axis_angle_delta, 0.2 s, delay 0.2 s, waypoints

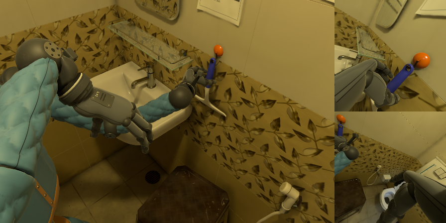R 427 69 1196, 0 0 -100, 100 0 0, 96, tips 17 -13 122, 29 106 123, 6 107 125, -18 107 121. L 647 503 1051, 78 52 -36, 55 -83 0, 46, tips 17 -15 124, 26 -77 124, 6 -78 125, -15 -77 121. Camera 561 -280 1609, -6 72 -69, 100 9 0

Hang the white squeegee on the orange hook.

right position: 0.0 0.0 -0.1; rotation: 0.28 -0.96 -0.05 0.1
left position: -0.2 -0.2 0.0; rotation: -0.38 -0.92 0.09 0.2; gripper: 4.6; thumb: 0.0 0.0 0.0; index: 0.0 -0.1 0.0; middle: 0.0 0.0 0.0; ring: 0.0 -0.1 0.0
